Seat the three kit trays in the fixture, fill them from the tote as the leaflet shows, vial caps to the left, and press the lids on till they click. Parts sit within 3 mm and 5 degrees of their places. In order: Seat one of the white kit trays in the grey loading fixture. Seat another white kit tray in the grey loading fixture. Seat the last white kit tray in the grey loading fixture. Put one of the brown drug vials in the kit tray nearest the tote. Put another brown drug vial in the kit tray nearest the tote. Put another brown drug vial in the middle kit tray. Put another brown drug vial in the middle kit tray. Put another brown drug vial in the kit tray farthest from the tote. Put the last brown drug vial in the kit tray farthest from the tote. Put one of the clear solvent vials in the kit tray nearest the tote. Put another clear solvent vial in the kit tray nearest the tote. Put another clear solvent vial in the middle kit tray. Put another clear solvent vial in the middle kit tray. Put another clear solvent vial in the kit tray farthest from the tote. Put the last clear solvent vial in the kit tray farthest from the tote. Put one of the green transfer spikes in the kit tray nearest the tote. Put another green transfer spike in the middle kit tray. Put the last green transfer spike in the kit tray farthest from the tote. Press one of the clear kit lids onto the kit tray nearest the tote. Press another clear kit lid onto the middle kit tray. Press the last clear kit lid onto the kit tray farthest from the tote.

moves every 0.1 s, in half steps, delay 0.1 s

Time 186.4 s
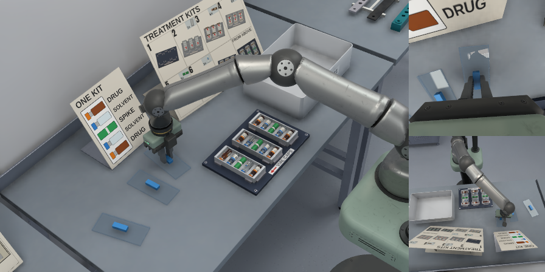C546 R452826539500600500573500569015e539744542

R528452508
R562448519500498500500
R597460530500496500500e581412553
R618470537500494500500e596412554
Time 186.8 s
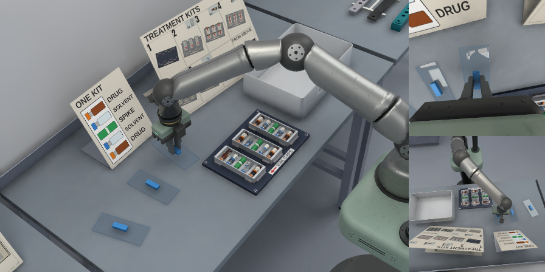C546 R461818542500600500572500569015e545734546

R626480536498492499500e600420543
R627488534499492497500e598430533
R627490537499492497500
R627492537498492499500
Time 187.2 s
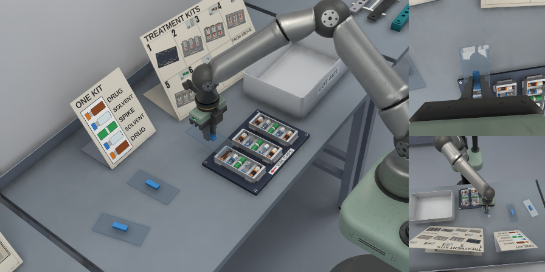C546 R489813550499600501568500573015e567716556

R627496537498492499500
R625496538499492497500e595452504
R619498535499492497500e590460500
R603502531e575468494
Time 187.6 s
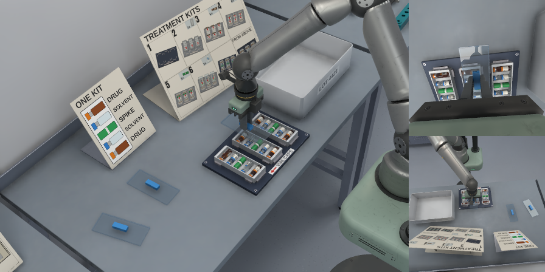C546 R516812559500600500563500577015e588703558

R586508525500498500500e560476493
R561514518
R535518511
R515512506
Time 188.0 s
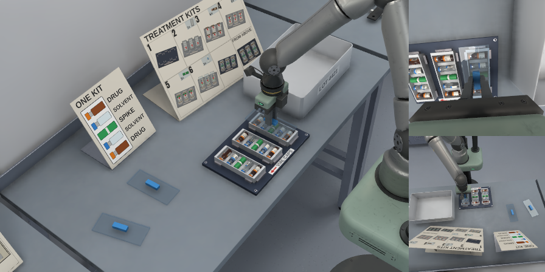C546 R533814563500600500562500578015e601698556

hold
hold
hold
hold
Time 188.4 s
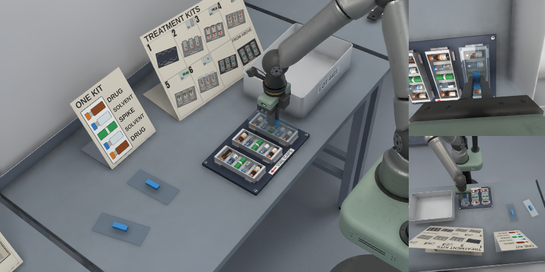C546 R534815564500600500562500578015e602698557

hold
hold
hold
R500506500
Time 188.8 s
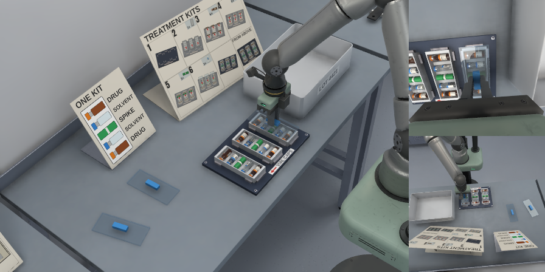C546 R534815564500600500562500578015e602698557

R500512500
R500514500
R501512498
R501512498
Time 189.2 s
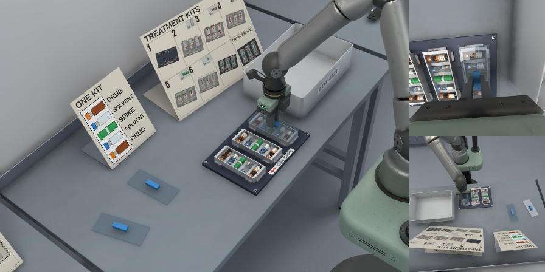C546 R534818564500600500562500578015e601698557

R500512500
R500512500
R500512500
R500516500
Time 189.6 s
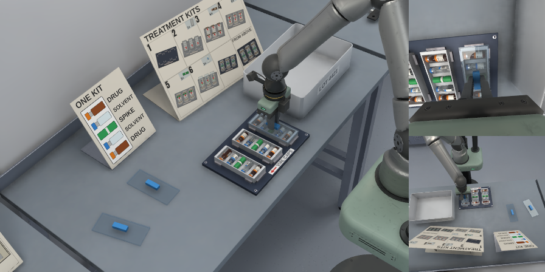C546 R534819564500600500562500578015e600699558

R500520500
R500522500
hold
R500516500
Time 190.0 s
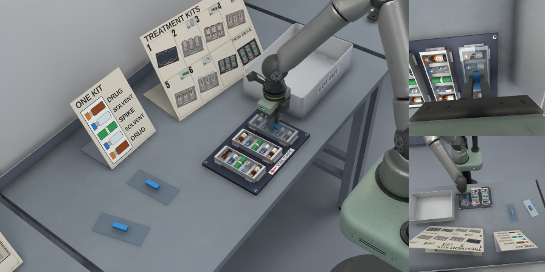C546 R534820564500600500562500578015e600699558

R500512500
R500506500
R500502500
hold
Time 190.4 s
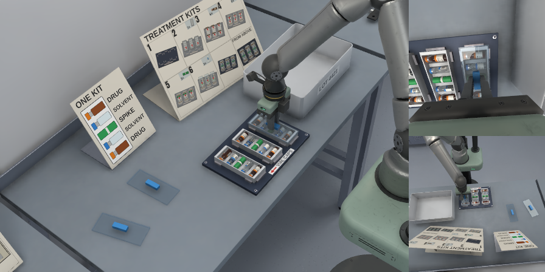C546 R534820564500600500562500578015e600699558

hold
hold
hold
hold
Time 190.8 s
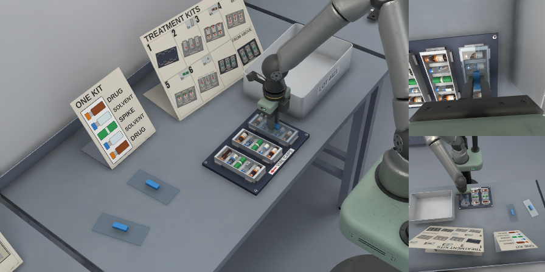C546 R534820564500600500562500578015e600699558

hold
hold
hold
hold
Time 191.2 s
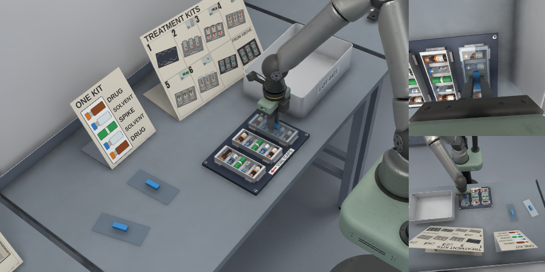C546 R534820564500600500562500578015e600699558

hold
hold
hold
hold
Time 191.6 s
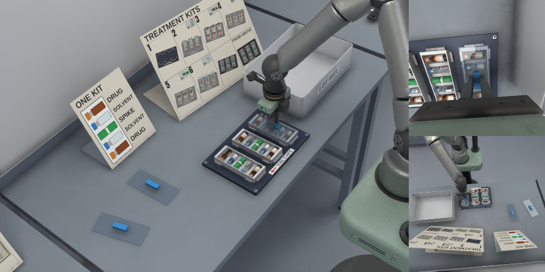C546 R534820564500600500562500578015e600699558

hold
hold
hold
hold
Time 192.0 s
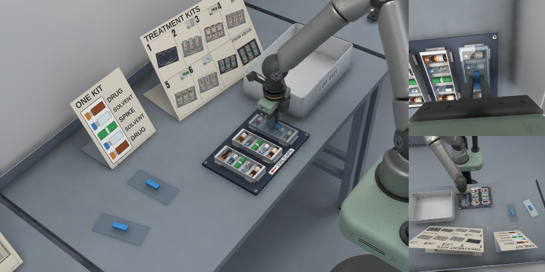C546 R534820564500600500562500578015e600699558

R500500500
hold
hold
hold
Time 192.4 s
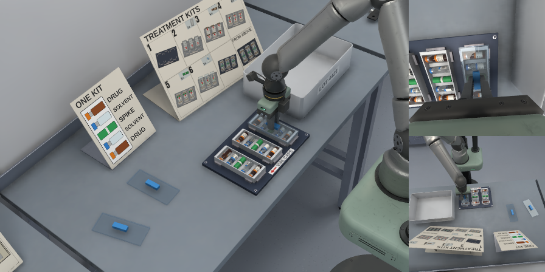C546 R534819564500600500562500578015e600699558

R500500500500500500521
hold
hold
R496484498
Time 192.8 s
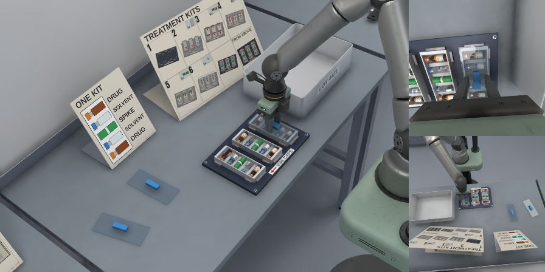C546 R534820564500600500562500578036e600699558

R491462495
R464454482
R429458463
R405470449500498500500e443516497
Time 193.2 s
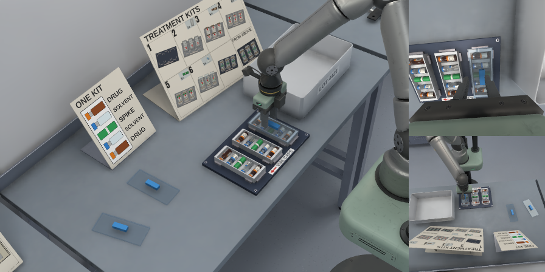C546 R528812561500600500562500578036e600697555

R396482444e428528503
R393492442500498500500e417534500
R389498440500496500500e412538495
R389500440e411544490
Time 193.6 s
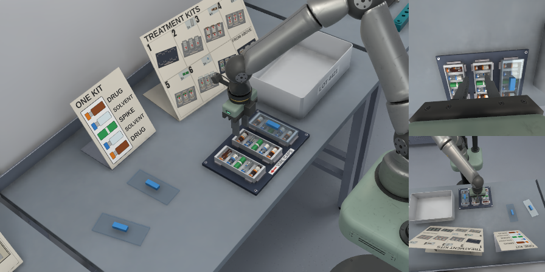C546 R505808548500600500561500579036e585702555

R391500441500498500500e412548483
R393500442500498500500e413550477
R391500441499496502500e413554468
R391502441501496503500e414560462
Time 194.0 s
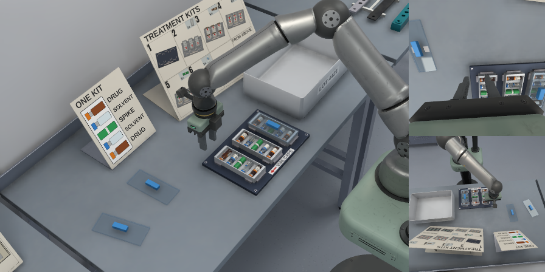C546 R481808535501600500559500581036e565713551

R391504441
R393506442499498502500
R395512446
R409520453502498501500
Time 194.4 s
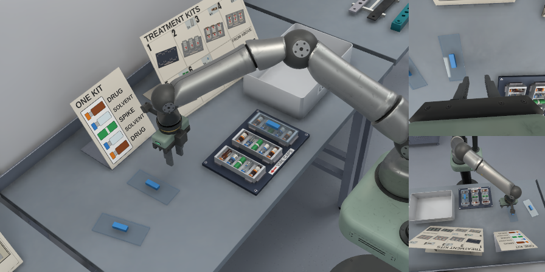C546 R457809522501600499558500582036e546727541

R425526461
R450528474
R471532487
R487522495
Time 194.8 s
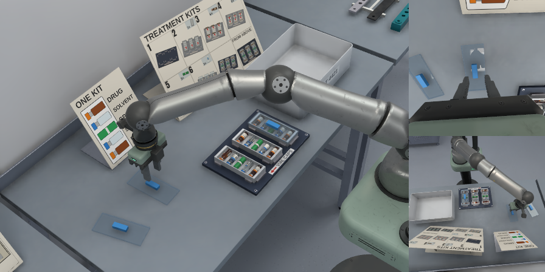C546 R443815514501600500557499582036e533744527

hold
hold
hold
R500516500
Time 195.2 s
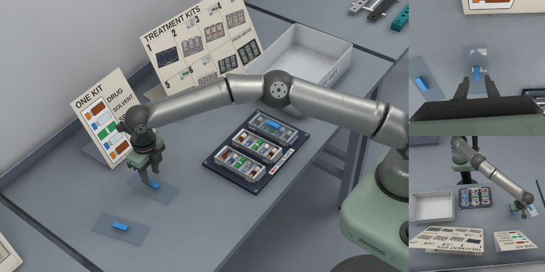C546 R442817514500600500557500582036e531747525

R502532501
R502538501
R500534500
R500526500
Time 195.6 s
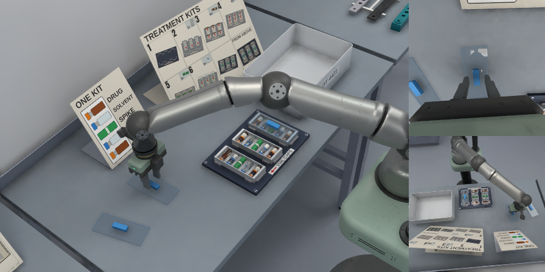C546 R443823514500600500557500582036e531748526

R500516500
hold
R500502500
R500502500500500500464
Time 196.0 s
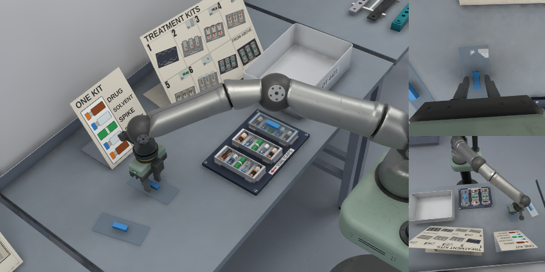C546 R443826514500600500557500582036e530750526

hold
hold
hold
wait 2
R510476503e510482516
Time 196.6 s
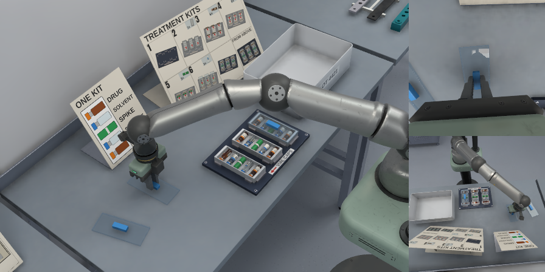C546 R443826514500600500557500582015e530750526

R524454510
R559448526
R592458539
R613468547498502499500
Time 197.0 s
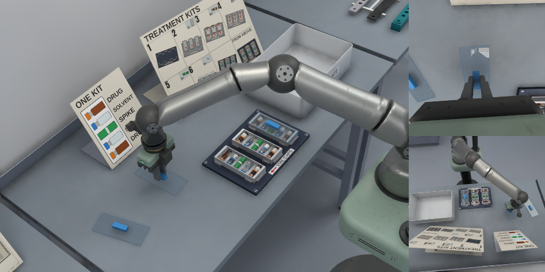C546 R452818518500600501557500582015e536740533

R619480548498504499500e590410565
R621488549e591422554
R622490552499504497500e592428543
R621492549e593434533
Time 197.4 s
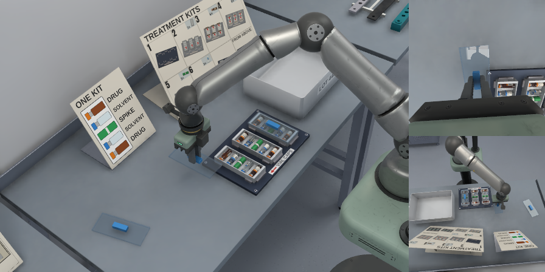C546 R477814529499600500559500581015e555719547

R620494551500504500500e594438524
R618494550500504500500e593444517
R613498547499504497500e588452509
R599502540e572464504
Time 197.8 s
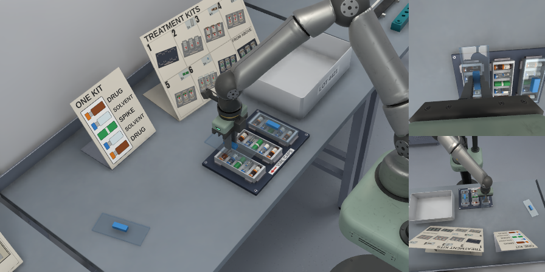C546 R504812540499600500561500579015e576705552

R582506533e558472501
R555512524e535484502
R531518514e516496504
R515514506e505500503
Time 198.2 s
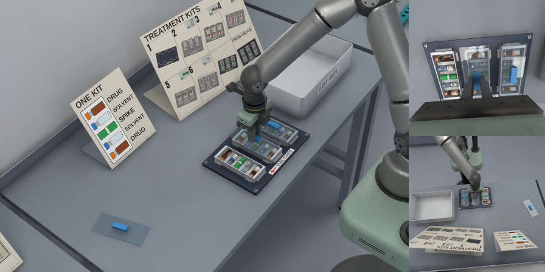C546 R519814546500600500562500579015e589699553

Re502500501
hold
hold
R500504500
R500510500
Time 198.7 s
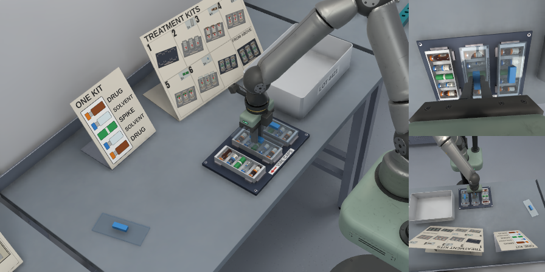C546 R520816547500600500562500579015e590699553

R500514500
R500514500
R500512500
R500512500
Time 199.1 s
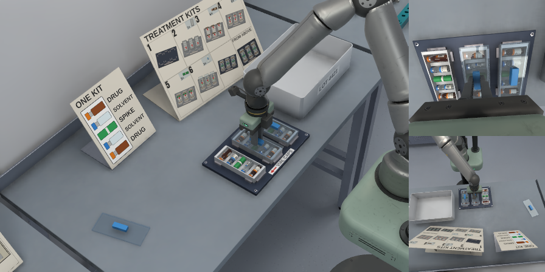C546 R520818547500600500562500579015e588700554

R500512500
R502512501
R502516501
R502518501
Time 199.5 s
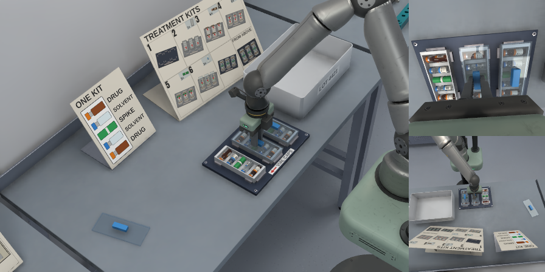C546 R520819547500600500562500579015e587701554

R502520501
R502520501
R502516501
R502510501
R502506501
